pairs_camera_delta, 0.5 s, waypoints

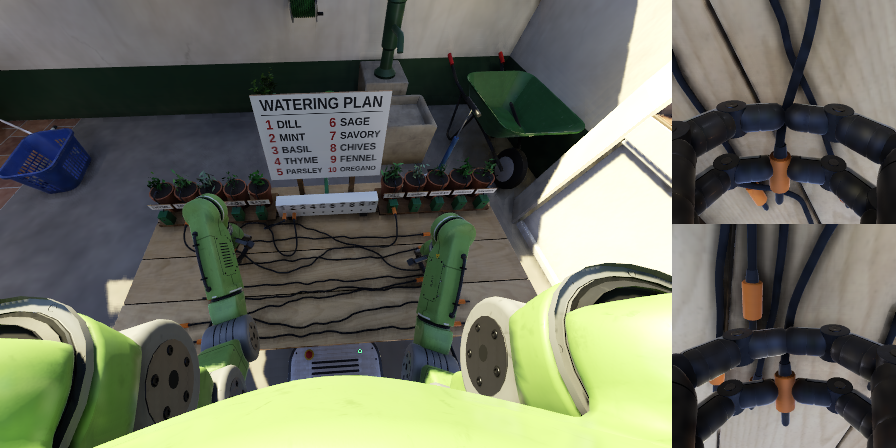R 303 146 742, 12 50 86, -30 -80 51, 0, tips 18 -3 130, 18 6 130, -18 12 130, -18 -12 130. L -329 101 763, -4 51 86, -33 80 -50, 0, tips 19 7 130, 18 -7 130, -18 -13 129, -18 9 129. Base. Camera 743, 0 -53 -85

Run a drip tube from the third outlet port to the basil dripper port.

R: position x=-102 y=+4 z=-4 rotation rx=+1.3 ry=-7.3 rz=-12.0 thumb thumb_x=+0 thumb_y=+20 thumb_z=-17 index index_x=+0 index_y=-29 index_z=-26 middle middle_x=+0 middle_y=-28 middle_z=-22 ring ring_x=+0 ring_y=+28 ring_z=-22 | L: position x=+11 y=-4 z=-2 rotation rx=+0.0 ry=+6.7 rz=+11.0 thumb thumb_x=+0 thumb_y=-18 thumb_z=-15 index index_x=+0 index_y=+29 index_z=-25 middle middle_x=+0 middle_y=+28 middle_z=-20 ring ring_x=+0 ring_y=-27 ring_z=-21 | base forward=+0 left=+0 turn_left=+0.0
